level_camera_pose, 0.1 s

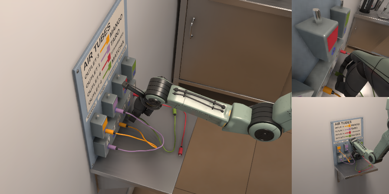R -30 1223 930, -45 88 -18, 31 34 89, 0, tips 22 43 129, 26 68 132, 8 55 74, -14 52 66. Camera 1291, 1 77 64, 100 -1 0
R493806483455588482531534589000t500500500i500500500m500500500r500500500

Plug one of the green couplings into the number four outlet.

R492806483t502511494i501488493m500500501r500500501
